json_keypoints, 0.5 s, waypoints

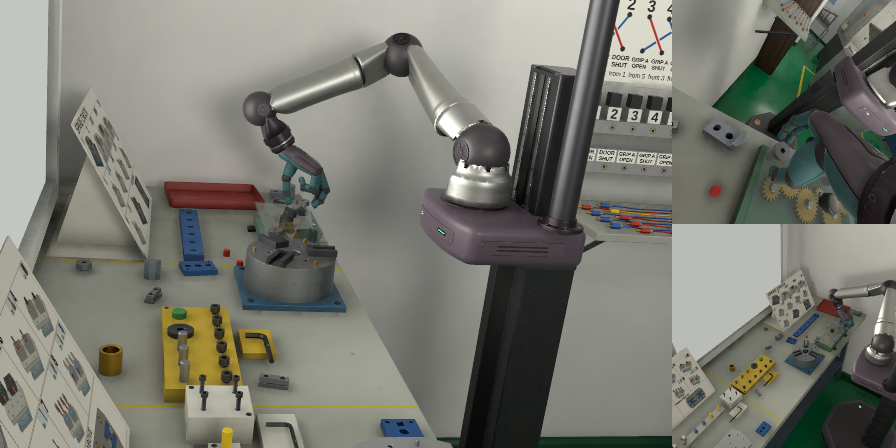R 358 -277 70, -1 0 -100, -99 14 1, 44, tips 15 17 125, 24 76 126, 7 76 125, -10 41 66, -21 39 60. Base. Camera 806 1627 631, -26 -92 -30, -97 23 11
{"arm": {"points": [359.4, -276.9, 189.8, 389.8, -281.3, 69.4, 326.2, -272.2, 70.1], "thumb": [15.0, 16.9, 124.6], "index": [23.8, 76.0, 125.7], "middle": [6.5, 76.2, 125.3], "ring": [-9.8, 40.6, 65.6], "little": [-21.2, 38.9, 59.8]}, "base": [0.0, 0.0, 0.000]}

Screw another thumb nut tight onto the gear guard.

{"arm": {"points": [359.5, -276.6, 190.6, 383.8, -280.3, 70.3, 332.6, -272.9, 70.9], "thumb": [15.1, 22.7, 124.2], "index": [23.8, 71.4, 125.1], "middle": [6.5, 71.3, 124.7], "ring": [-9.9, 40.7, 65.6], "little": [-21.1, 38.8, 59.8]}, "base": [-0.3, 0.0, 0.000]}
